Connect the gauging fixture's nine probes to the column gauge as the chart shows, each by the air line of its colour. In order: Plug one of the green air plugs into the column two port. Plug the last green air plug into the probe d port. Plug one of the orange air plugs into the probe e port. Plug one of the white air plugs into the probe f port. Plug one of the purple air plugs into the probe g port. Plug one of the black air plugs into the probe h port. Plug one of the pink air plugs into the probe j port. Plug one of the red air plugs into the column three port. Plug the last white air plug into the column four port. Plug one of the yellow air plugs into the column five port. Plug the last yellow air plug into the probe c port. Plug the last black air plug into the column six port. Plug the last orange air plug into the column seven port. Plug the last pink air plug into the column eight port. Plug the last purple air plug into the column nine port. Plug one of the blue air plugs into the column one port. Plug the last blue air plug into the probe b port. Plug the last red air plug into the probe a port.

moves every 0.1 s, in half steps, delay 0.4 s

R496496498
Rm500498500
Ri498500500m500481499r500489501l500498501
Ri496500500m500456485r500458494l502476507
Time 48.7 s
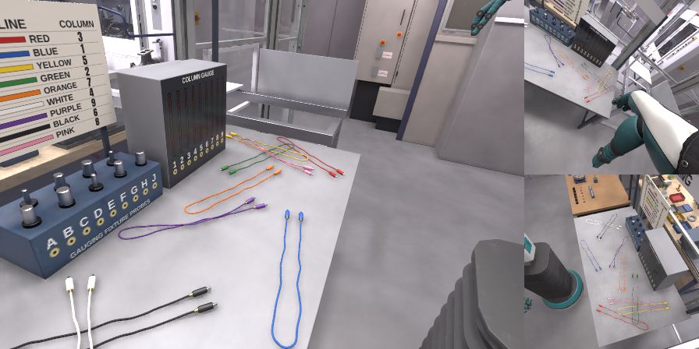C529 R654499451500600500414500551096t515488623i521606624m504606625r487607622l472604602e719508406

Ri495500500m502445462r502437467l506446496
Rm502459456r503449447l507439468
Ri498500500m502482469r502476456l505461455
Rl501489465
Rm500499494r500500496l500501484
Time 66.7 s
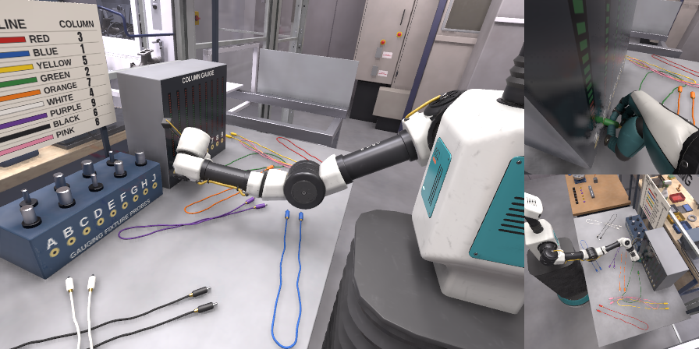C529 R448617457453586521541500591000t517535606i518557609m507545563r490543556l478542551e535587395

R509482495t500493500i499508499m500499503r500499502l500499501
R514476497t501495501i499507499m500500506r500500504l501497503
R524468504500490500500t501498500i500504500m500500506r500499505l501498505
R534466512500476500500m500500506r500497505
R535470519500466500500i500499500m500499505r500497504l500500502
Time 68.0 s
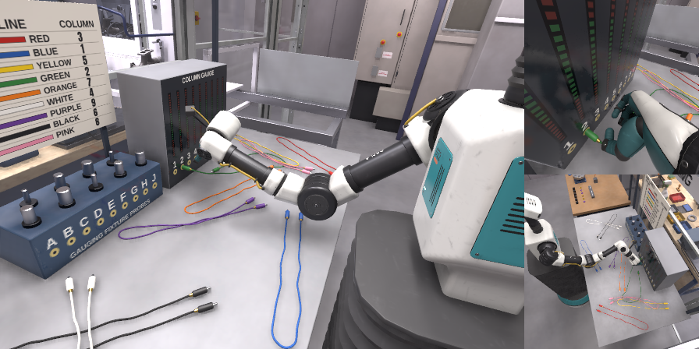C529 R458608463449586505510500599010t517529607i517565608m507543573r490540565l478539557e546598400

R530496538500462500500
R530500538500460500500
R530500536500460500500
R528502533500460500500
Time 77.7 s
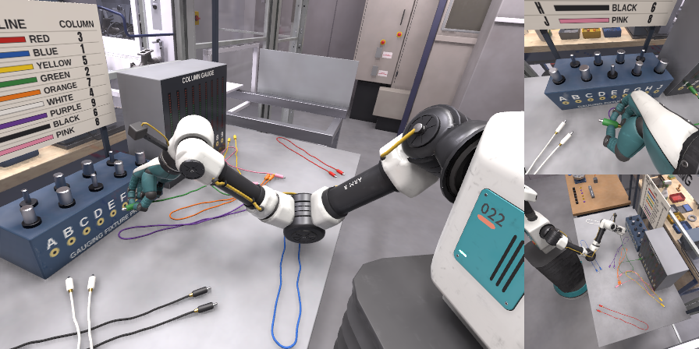C529 R438600377469584455438518577002t517534606i519557608m507545562r490543556l478542551e535603383

R496512494494540498500
R497514497497540497500
R497514497500540496500
R495514496502540494500
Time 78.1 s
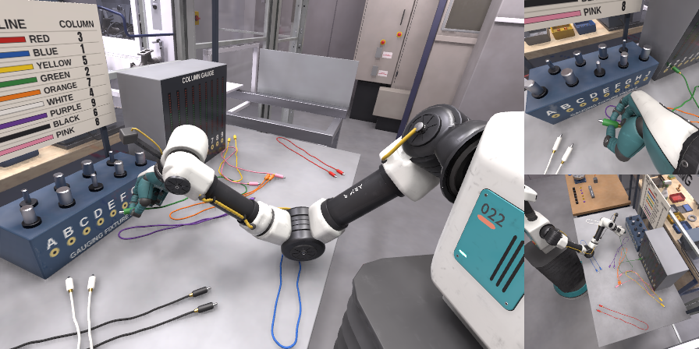C529 R437603376458582462462522590002t517534606i519557608m507545562r490543556l478542551e532606372

R493514495502542494500
R493514495506542496500
R493516497510540496500
R490516498515536495500
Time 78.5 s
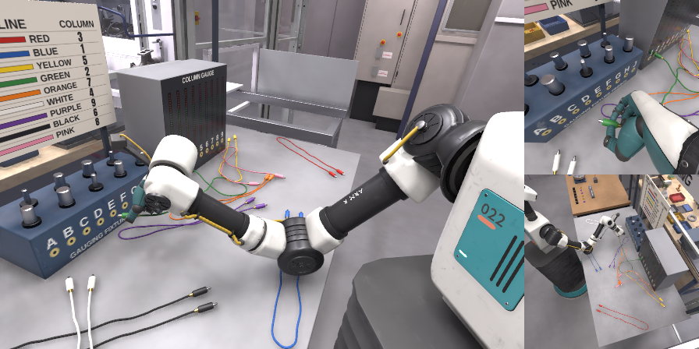C529 R435606376451583473488525596002t517534606i519557608m507545562r490543556l478542551e529606362

R490518498519534495500
R487516499525532493500
R485518500527530492500
R480520502520522493500
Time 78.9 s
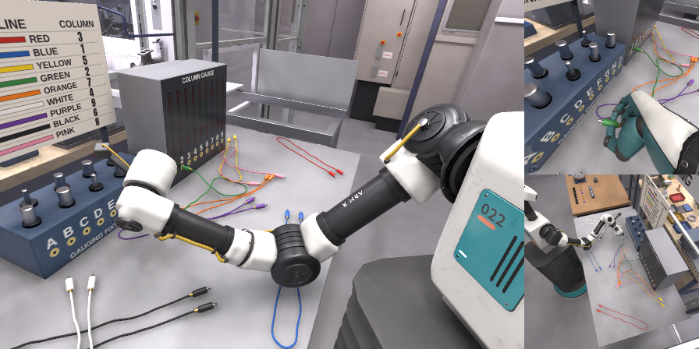C529 R433610377449585491516520597002t517534606i519557608m507545562r490543556l478542551e525603352

R478522506511516494500
R479514509
R484508507
R492502503
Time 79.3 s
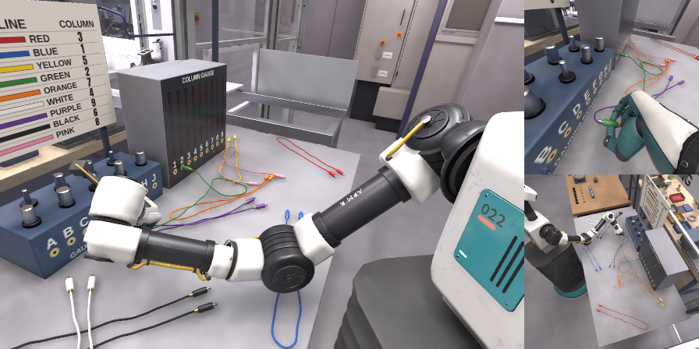C529 R430615378454587515537503593002t517534606i519557608m507545562r490543556l478542551e520598345

hold
hold
hold
hold
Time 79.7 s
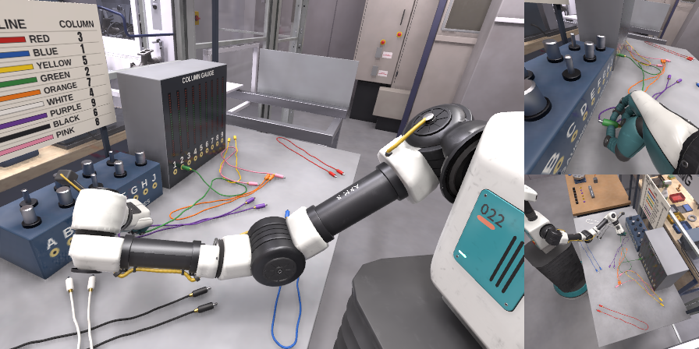C529 R426618380457588520542500591002t517534606i519557608m507545562r490543556l478542551e515593344

hold
hold
Rt502506497i501495497
hold
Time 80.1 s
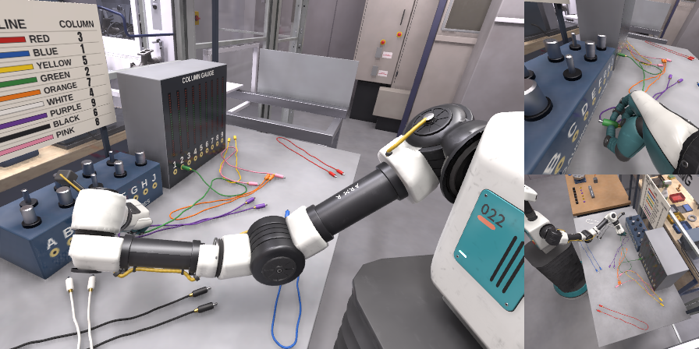C529 R426618380456588520541500591002t517534606i519557608m507545562r490543556l478542551e515593344

hold
hold
R487494505
R473494513
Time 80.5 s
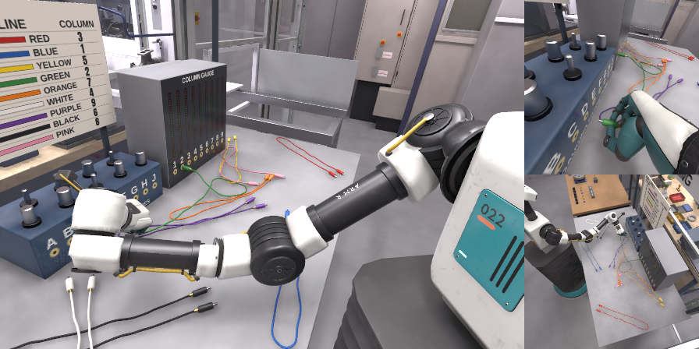C529 R426618380456588520541500591002t517534606i519557608m507545562r490543556l478542551e515593344

R473492513
R484496507
R490496503
R493494501
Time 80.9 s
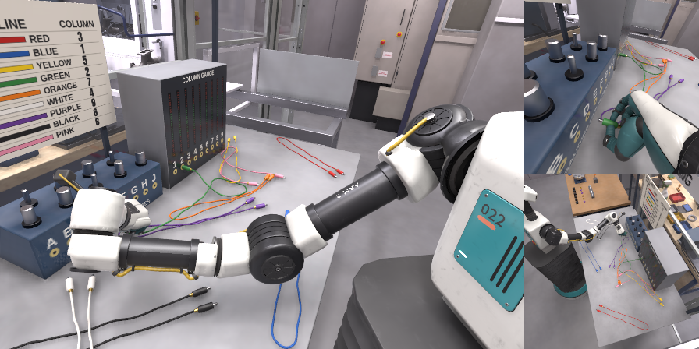C529 R424618380456588520541500591002t518534606i519557608m507545562r490543556l478542551e514592345

R494494500
R496496500i501494497
R496494498
R497492497t501507497i501493496
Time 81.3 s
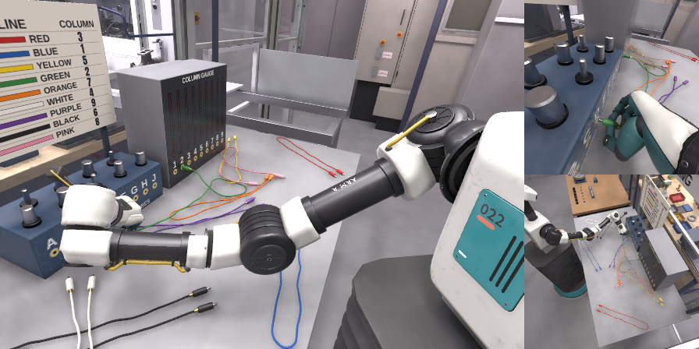C529 R420618382456588520541500591002t518534606i518557608m507545562r490543556l478542551e511587345

Rt501508497i501492496
Rt501509496i502491495
R499496497t501510495i502490494
Rt502511494i503489493
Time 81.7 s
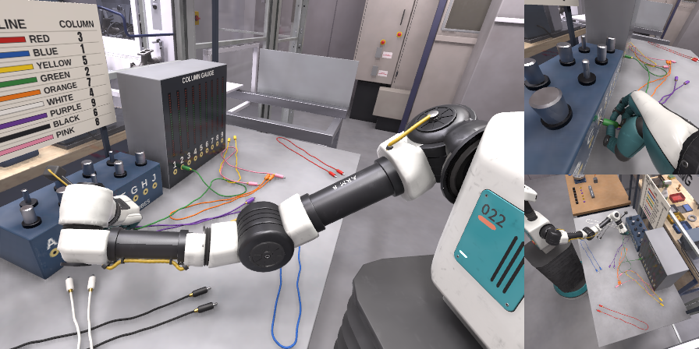C529 R420618382457588520541500591002t517534606i518557608m507545562r490543556l478542551e510586345

Ri503488493
Rt502513493i501486491m500500501
R496494494t503517490i496482487
R494494493t504518489i496483488
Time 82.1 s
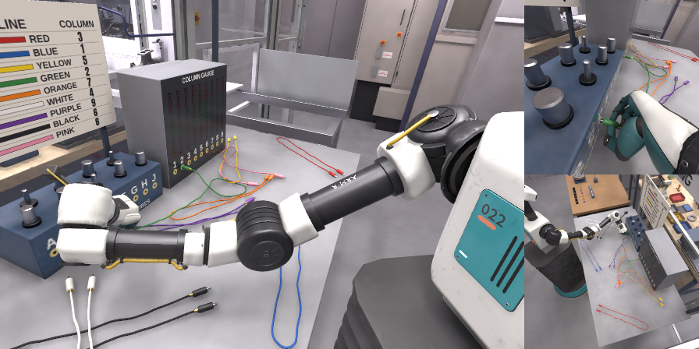C529 R419617382457588520542500591001t517535606i519557608m507545562r490543556l478542551e509585345

R493494497t505517490
R491494501t504513493i502486492m500500499
R488494502
R486494503t503516491i503484490
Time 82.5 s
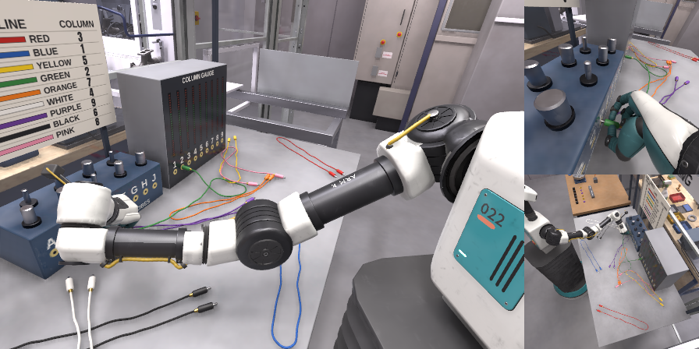C529 R419617382457588520542500591001t515535606i520558608m507545563r490543556l478542551e509585345

R485492500t503517490i504482488
Rt504518489i505480487
R499492497i504480486
R510496497
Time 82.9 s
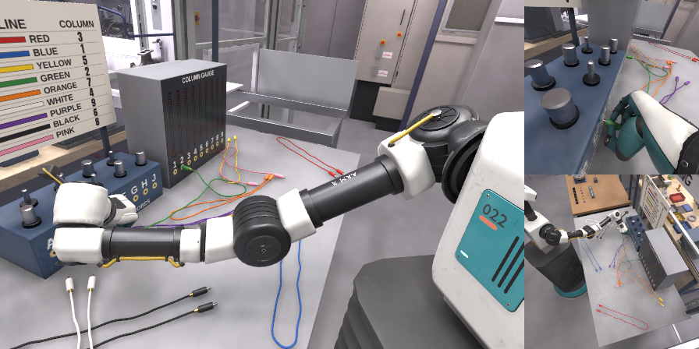C529 R417617382457588520542500591001t516535606i518558609m507545562r490543556l478542551e507583345

hold
hold
Rt503516490i504482487
Rt503517490i504481487
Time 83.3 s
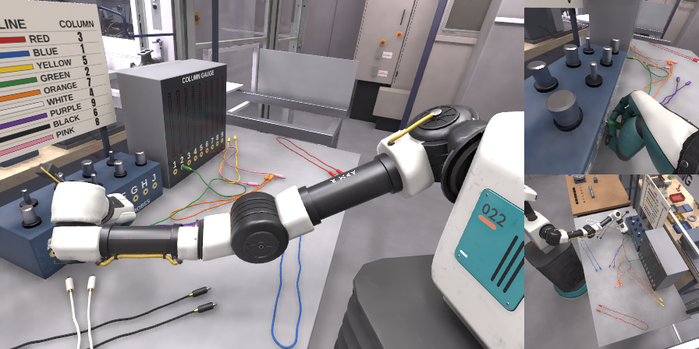C529 R417617383457588520542500591000t515536606i518558609m507545562r490543556l478542551e506581345

Rt503518489i504480486
R508496497t501509495i502489494
Rt500500499i499500500
Rt500498500i499502500
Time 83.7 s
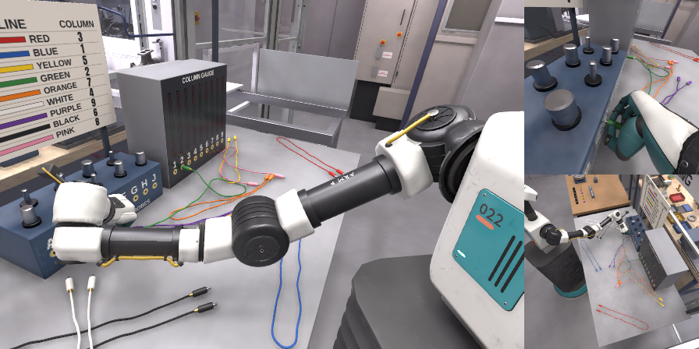C529 R417617383456588520541500591001t516536606i518558609m507545562r490543556l478542551e507583345

R508496497t500496501i499505500
R508498497t500493501i499508499m500499503r500499502l500499501
Rt501495501i500506499m500498507r501497503l501497503
R503496497t501498500i500502499m500499508r500498506l500499504
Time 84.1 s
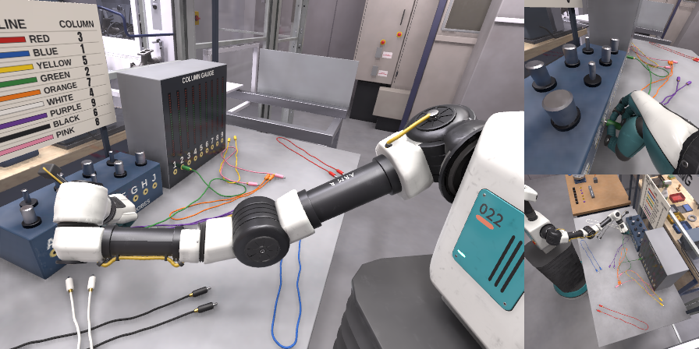C529 R417617383456588520541500591002t516535606i518558609m507545562r490543556l478542551e508583345

Rm500499507r500499504l500499503
Rm499500505l501499506
Rr500501504
Rm500500502
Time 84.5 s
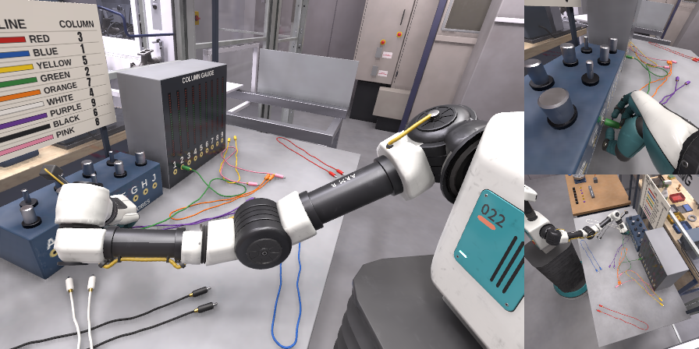C529 R418617382457588520541500591010t517529607i518565608m507544567r490541558l478540553e508584345

Rr500500502
Rr500500502
R504496500r500499501
R507498499
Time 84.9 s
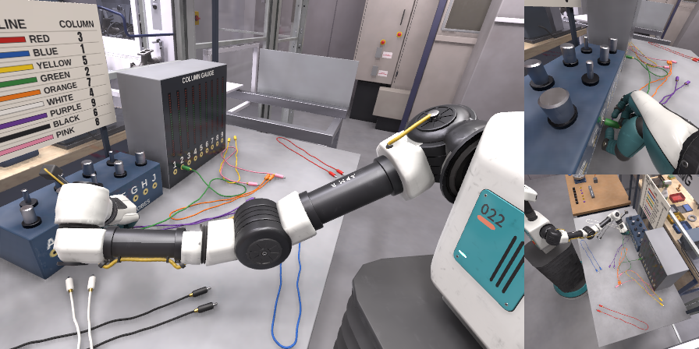C529 R418617382456588520541500591009t517530607i518564608m506543573r490541563l479539559e508584345

R510500497
R508500497
R507500499
hold
hold
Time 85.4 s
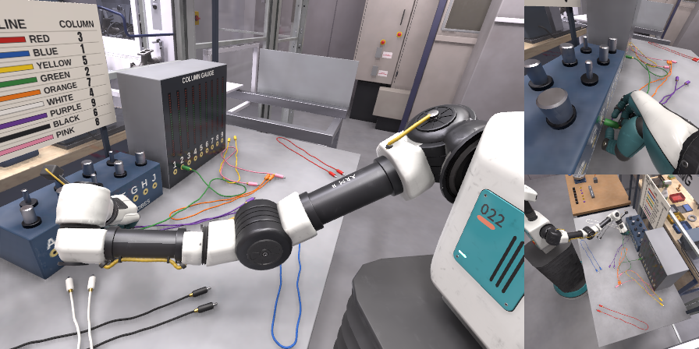C529 R419618382456588520541500591009t517530607i518564608m507543574r490540566l479539559e509585345

hold
Rt500505500i500495500
R501496498
Ri501495500
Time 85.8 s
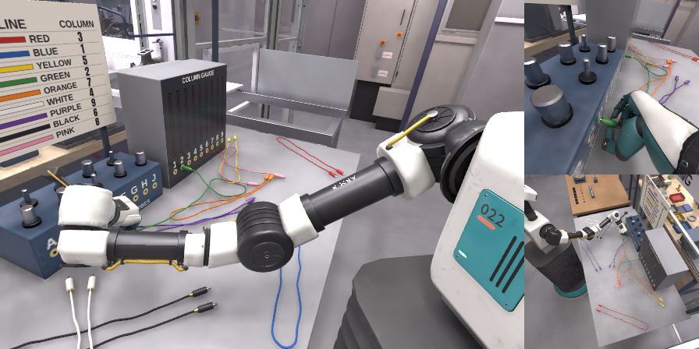C529 R419618382456588520541500591009t517530607i518564608m507543574r490540566l479539559e509586345

R503494499i501494500
Rt500497500i500497500
Rt501504497i501494496m500500499r500500499l500500499
R503496497t502512492i503488491m500500497r500500497l500500498
Rt503518489i504484488l501500497
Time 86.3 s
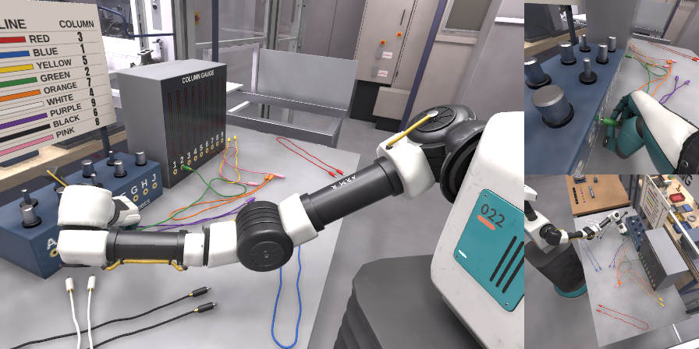C529 R419618382456588520541500591003t517534607i518560608m507543574r490540566l479539559e509585345

Rt502515491i502485490m500500497r500500497
Rt502517490i500482489m500500497r500500497l501501497
R499494497m500500497
R494492500m500500497r500500497l500500498
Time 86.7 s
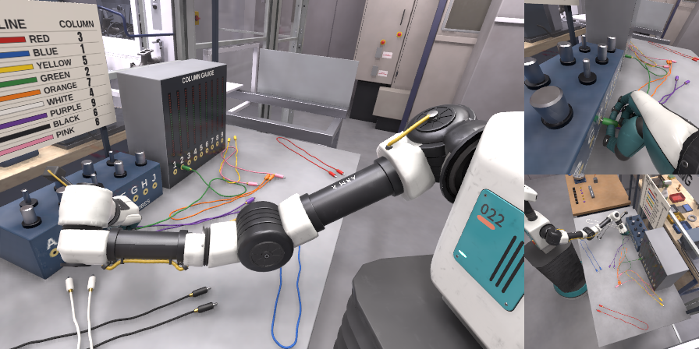C529 R419618382457588520542500591001t518535605i523558607m507543572r490540564l479539558e509586345

R489490500i504483489m500500497r500501497l500500498
R485490500
R485490500m500500497r500501498l500501498
R486488498
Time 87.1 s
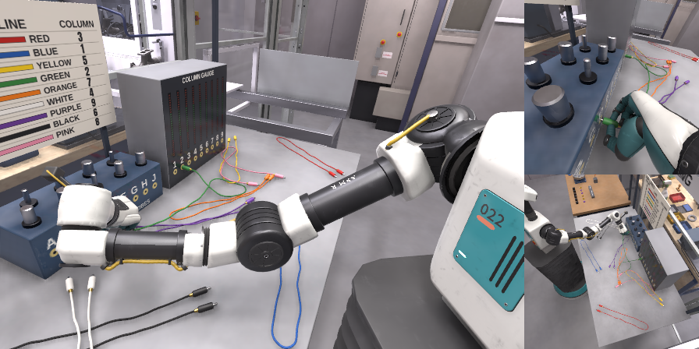C529 R419618382457588520541500591000t517535605i519557607m507543568r490540561l479540555e509585345

hold
R491488496i504482488m500501499r499501499l500501499
hold
R490490498
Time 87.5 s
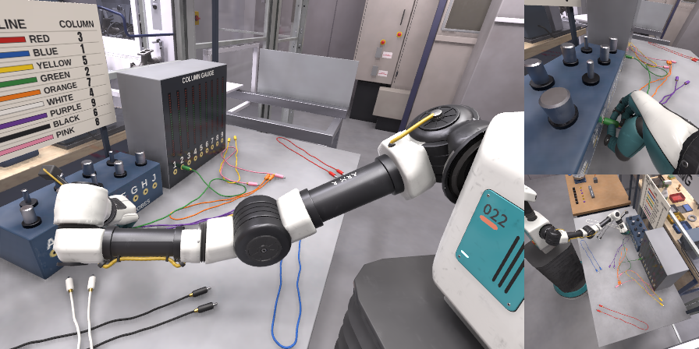C529 R418618382457588520542500591000t517536605i518557608m507543565r490541558l479540552e507582345

R498494499m500501499r500501499l500501499
R504496500
R506496500
hold
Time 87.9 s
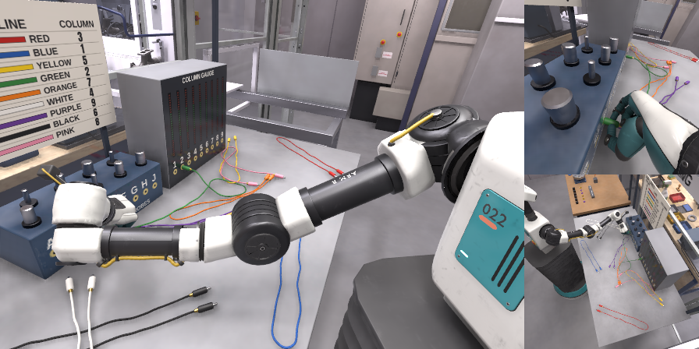C529 R417618382457588520542500591000t517536605i518558608m507544563r490542557l478541551e507582345

hold
hold
Rt501509496i502490495
R501494498t500501500i500499500
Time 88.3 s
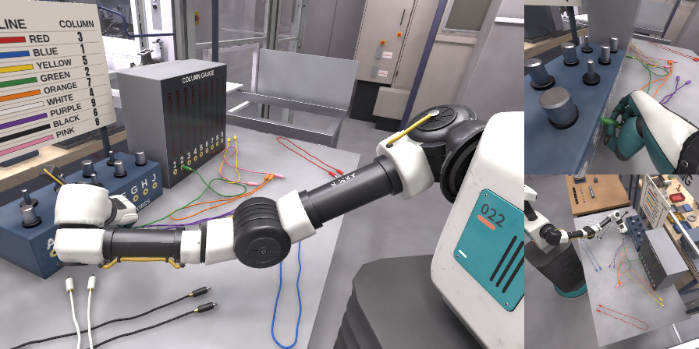C529 R418618382456588520541500591000t517536605i518557608m507545562r490543556l478542551e508583345

R501492498t500498500i500502500
R503490499t500496501i499504500
R508484497t500493501i499507499m500499503r500499502l500499501
R510474496t500494501i499507499m500499507r500497503l501497503
R508452497t500498500i499504500m500498507r500498506l500499504
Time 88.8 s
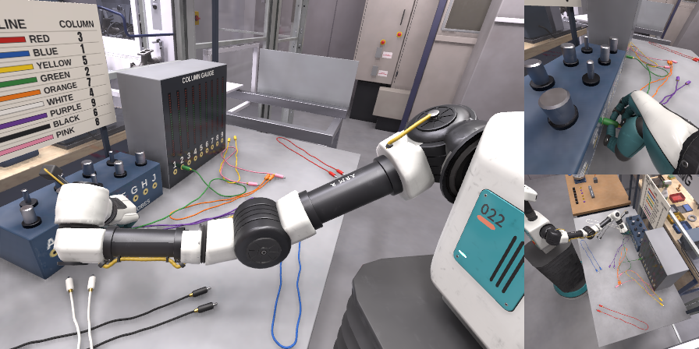C529 R418617382456588520541500591002t517535606i518558608m507545562r490543556l478542551e508584345

R503432499i500501500m500499507r500499504l501499503
R498428499m500500505r500500503l501499506
R497442501r500500502
R500464500r500500502
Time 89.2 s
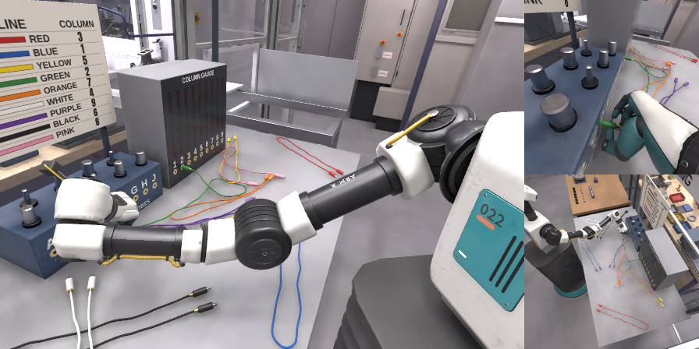C529 R419614382456588520541500591012t517528607i517565607m507544567r490540558l478540553e508584345

Rm500500501r500500502
Rr500500502
Rr500500502
hold
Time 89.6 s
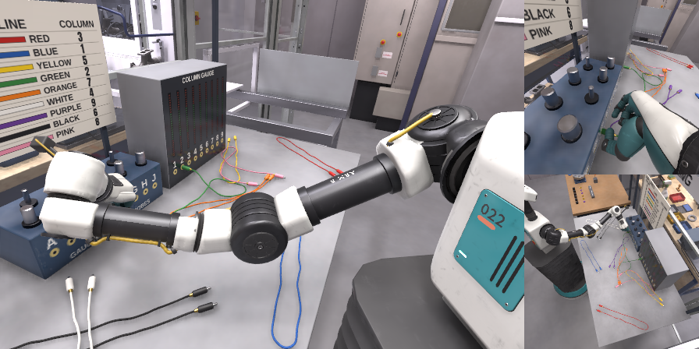C529 R418603382456588520541500591011t517529607i518566608m507543573r490540563l479539559e506581345

R503492499
R503480499e499478502
R503462499e500458500
R503444499e500440500
R503438497e500436500
R503444497e500438500
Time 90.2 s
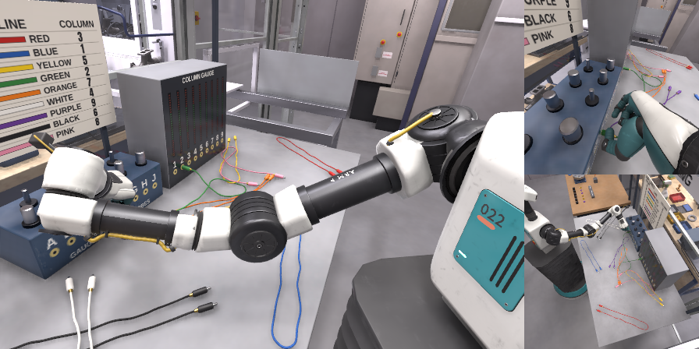C529 R418602382456588520541500591010t517529607i518566608m507543574r490540565l479539559e506580345

R503448499e502440501
R503454499e502442501
R503452499e502442501
R503452499e502444501
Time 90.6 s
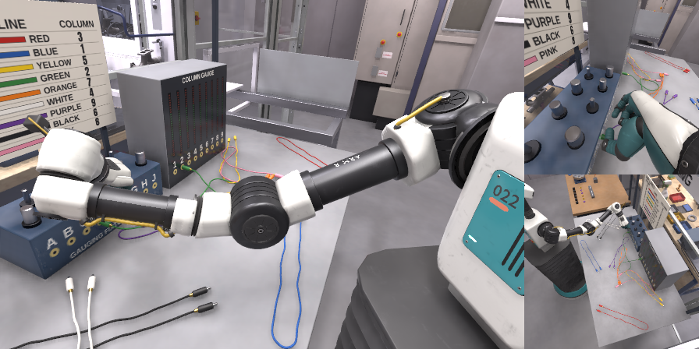C529 R418593383456588520541500591010t517529607i518566608m507543574r490540565l479539559e506571345

R503454499e502446501
R503458497e500448500
R503460497e502448501
R503468497e502450501
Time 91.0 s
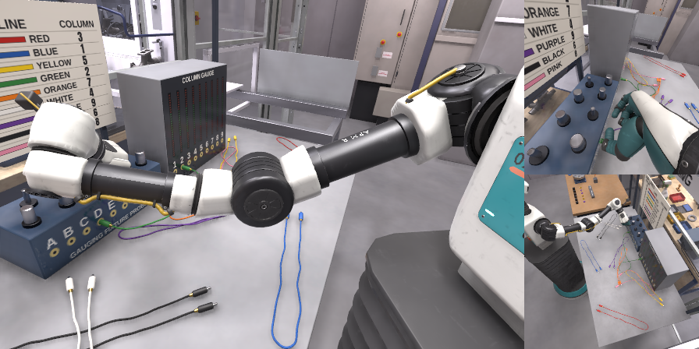C529 R418583383456588520541500591010t517529607i518566608m507543574r490540565l479539559e506560345

R503482499
hold
hold
hold
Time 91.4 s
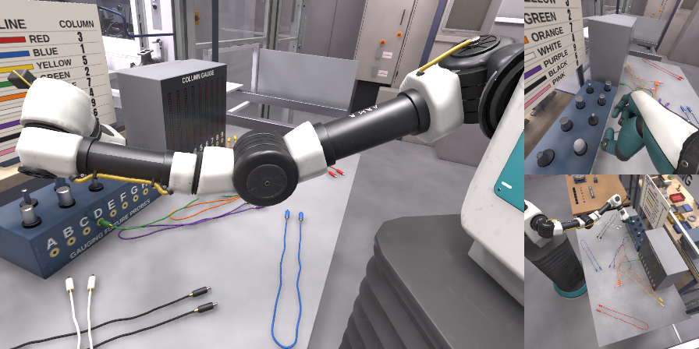C529 R418575382456588520541500591010t517529607i518566608m507543574r490540565l479539559e507550345

hold
hold
hold
B497498502
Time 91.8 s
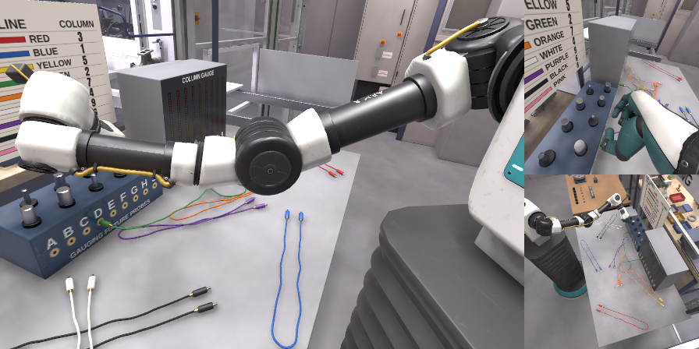C529 R418574383457588520541500591010t517529607i518566608m507543574r490540565l479539559e507546345

B494495506
B490491510
B487489512
B483486515
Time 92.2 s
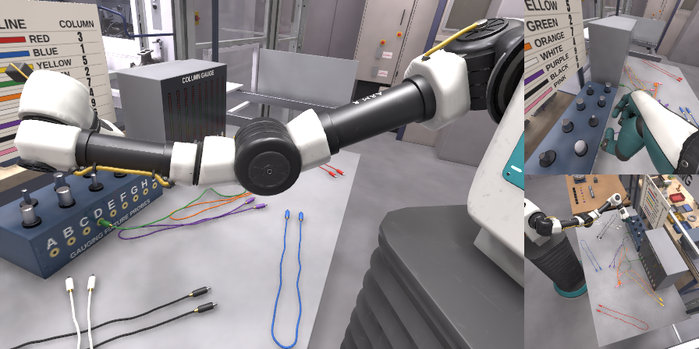C529 R418574383456588520541500591010t517529607i518566608m507543574r490540565l479539559e507546345

B480483519
B477480522
B475477524
B472475527
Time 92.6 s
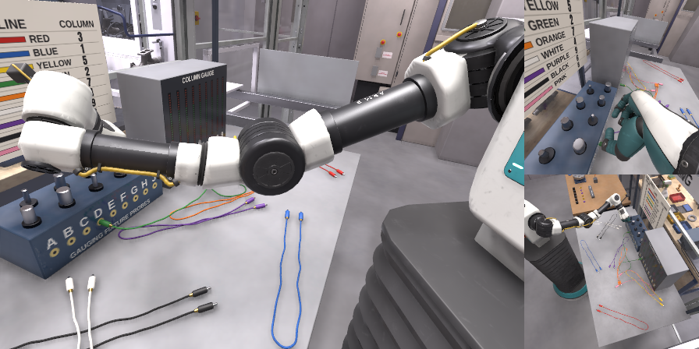C529 R419574382456588519539500592010t517529607i518566608m507543574r490540565l479539559e510546347

B469472530
B467470532
B465469534
B464468535
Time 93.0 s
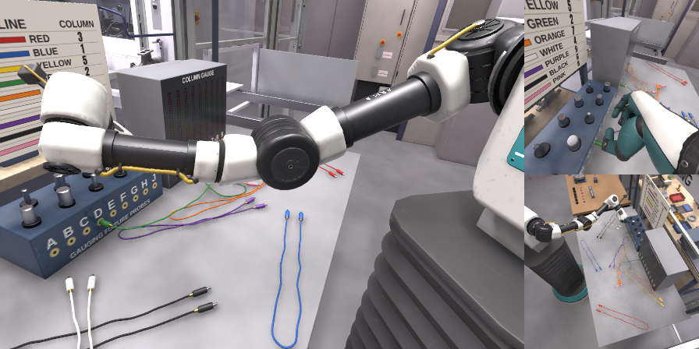C529 R423573381455588516533500594010t517529607i518566608m507543574r490540565l479539559e515546352

B462466536
B461464538
B461464539
B460463539
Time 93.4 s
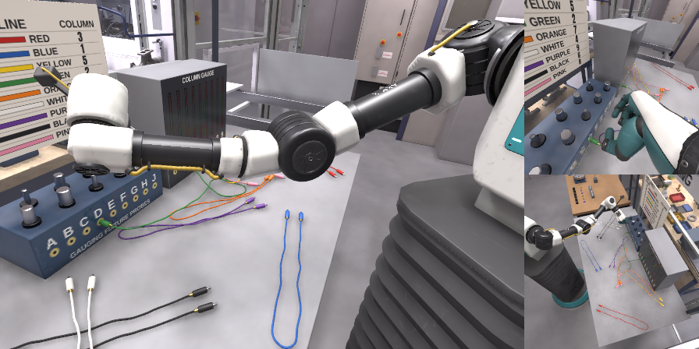C529 R428573380454588511524500597010t517529607i518566608m507543574r490540565l479539559e523546359

B459463539
B459463540
B460464539
B461465538
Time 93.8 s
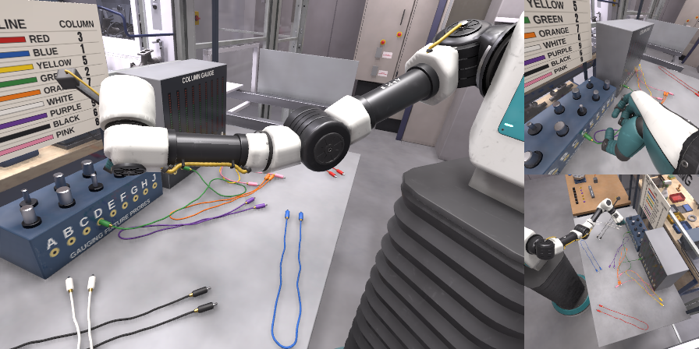C529 R434573379453588506513500599010t517529607i518566608m507543574r490540565l479539559e530546369

B461465537
B464467535
B465468534
B466470533
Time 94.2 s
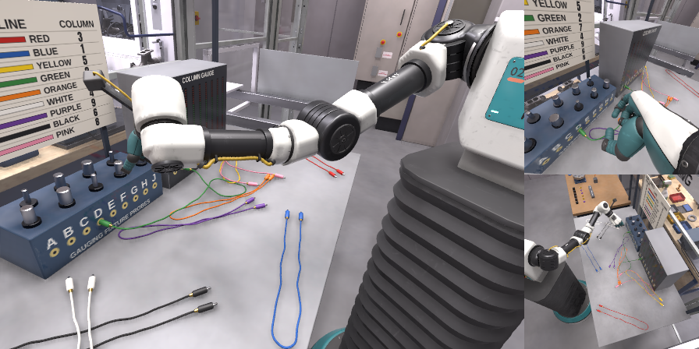C529 R441573379452588501502500600010t517529607i518566608m507543574r490540565l479539559e538546380

B468471531
B471474528
B473476525
R503496499 B476479522
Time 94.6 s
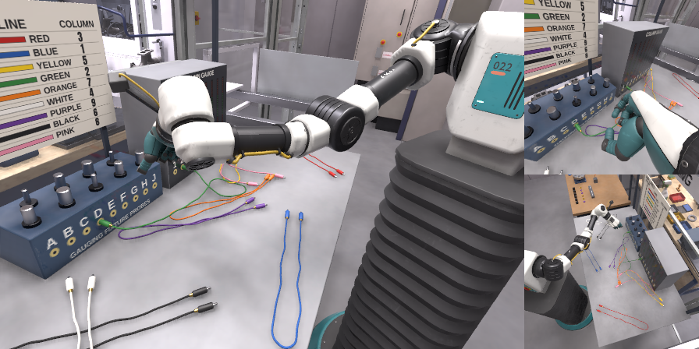C529 R447573379452588496491500600010t517529607i518566608m507543574r490540565l479539559e543546390

B479482520
B483485517
B486488514
B489490511
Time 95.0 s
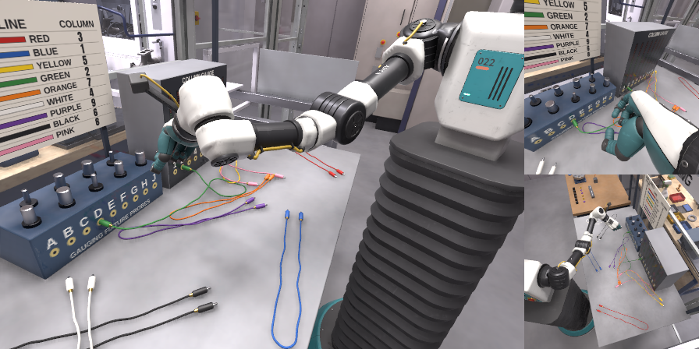C529 R452573380453588492483500599010t517529607i518566608m507543574r490540565l479539559e547546399

B492493507
B496497503
hold
hold
